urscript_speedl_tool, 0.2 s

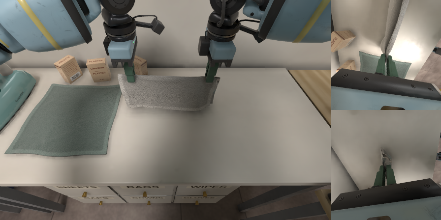R 128 304 366, 0 100 0, 0 0 -100, 6. L -99 304 367, 0 100 0, 0 0 -100, 7. Base. Head 0 52. Camera 1277, 0 78 62, 100 0 0

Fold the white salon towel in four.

speedl(in_tool([0.004, -0.038, -0.052, 0.00, 0.00, 0.00]), a=5) # right
rq_move(245) # right
speedl(in_tool([-0.002, -0.034, -0.049, 0.00, 0.00, 0.00]), a=5) # left
rq_move(237) # left
set_base([0.000, 0.000, 0.00])
set_head([0.00, 0.00])
